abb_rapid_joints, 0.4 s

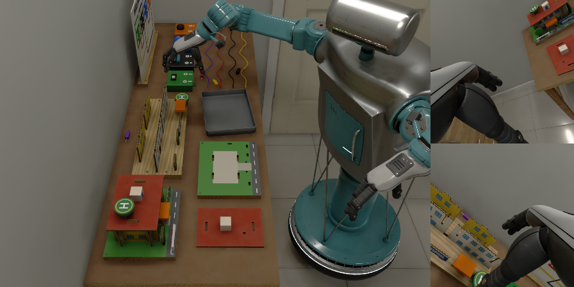R joints 101 59 -54 115 56 -105 64, 580 -329 219, 8 -3 -100, 92 -39 9, 96, tips 15 -12 123, 21 106 124, 4 106 125. L joints 48 92 19 124 98 -99 36, 412 390 292, 0 0 -100, -100 0 0, 96, tips 15 12 123, 21 -106 124, 4 -106 125. Torso joints 130. Base. Camera 915 749 981, -27 -66 -70, -92 38 -1
T_ROB_R: MoveAbsJ [100.6,58.6,-54.4,115.1,56.4,-104.6,64.4], vmax, fine, tool0;
T_ROB_R: g_MoveTo 96.0;
T_ROB_R: Set_thumb [15.1,-12.0,123.1];
T_ROB_R: Set_index [21.2,105.7,124.2];
T_ROB_R: Set_middle [4.1,106.3,125.3];
T_ROB_L: MoveAbsJ [47.9,91.8,19.2,124.4,98.4,-98.9,35.5], vmax, fine, tool0;
T_ROB_L: g_MoveTo 96.0;
T_ROB_L: Set_thumb [15.2,12.0,123.1];
T_ROB_L: Set_index [21.2,-105.6,124.2];
T_ROB_L: Set_middle [4.1,-106.2,125.3];
Set_torso [129.8];
Set_base [0.0,0.0,0.0];

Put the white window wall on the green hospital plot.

T_ROB_R: MoveAbsJ [99.4,59.1,-57.0,112.9,54.7,-100.3,63.7], vmax, fine, tool0;
T_ROB_R: g_MoveTo 90.7;
T_ROB_R: Set_thumb [15.1,-4.0,124.1];
T_ROB_R: Set_index [21.2,97.7,125.2];
T_ROB_R: Set_middle [4.1,97.3,125.3];
T_ROB_L: MoveAbsJ [47.8,91.9,19.1,124.4,98.4,-98.8,35.5], vmax, fine, tool0;
Set_base [0.0,-0.1,0.0];
